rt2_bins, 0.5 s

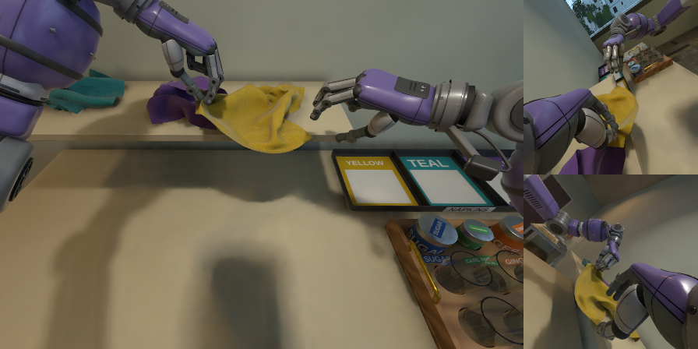R 496 -119 1089, 43 50 -75, 26 73 64, 47, tips 15 16 124, 24 78 125, 6 78 125, -10 40 66. L 546 111 1115, 0 0 -100, -17 99 0, 0, tips 16 -46 122, 23 -58 125, 4 -54 124, -10 -43 56. Base. Head 0 46. Camera 173 0 1296, 70 0 -72, 0 -100 0

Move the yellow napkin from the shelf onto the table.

0 119 130 123 147 122 108 128 128 128 128 128 128 128 128 128 128 128 128 128 128 128 128 128 128 128 255 128 128 128 128 128 128 128 128 128 128 128 128 128 128 128 128 128
